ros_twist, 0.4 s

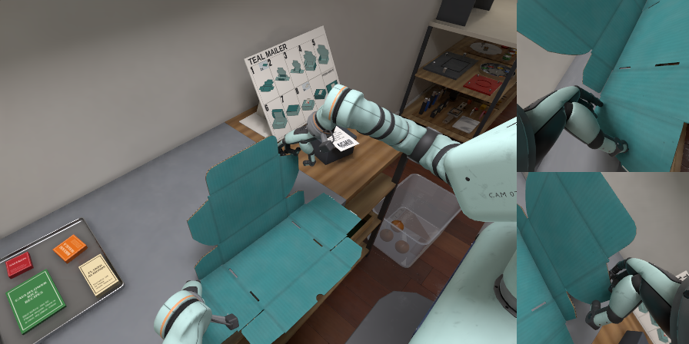R 507 -164 1029, -6 -1 -100, 96 27 -6, 26, tips 13 13 90, 13 66 91, 5 37 62. L 453 202 863, 1 0 -100, -86 50 -1, 50, tips 16 4 103, 13 -81 106, 5 -37 63. Base. Camera 131 332 1575, 52 -51 -68, -70 -72 0

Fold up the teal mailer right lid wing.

right_twist: {linear: {x: -0.036, y: -0.003, z: 0.003}, angular: {x: -0.01, y: -0.01, z: 0.02}}
right_gripper: {position: 0.026}
right_thumb: {thumb_x: 0.000, thumb_y: 0.000, thumb_z: 0.000}
right_index: {index_x: 0.000, index_y: 0.000, index_z: 0.000}
right_middle: {middle_x: 0.000, middle_y: 0.000, middle_z: 0.000}
left_twist: {linear: {x: 0.000, y: 0.000, z: 0.000}, angular: {x: 0.00, y: 0.00, z: 0.00}}
left_gripper: {position: 0.035}
left_thumb: {thumb_x: 0.000, thumb_y: 0.000, thumb_z: 0.000}
left_index: {index_x: 0.000, index_y: 0.000, index_z: 0.000}
left_middle: {middle_x: 0.000, middle_y: 0.000, middle_z: 0.000}
cmd_vel: {linear: {x: 0.000, y: 0.000}, angular: {z: 0.000}}
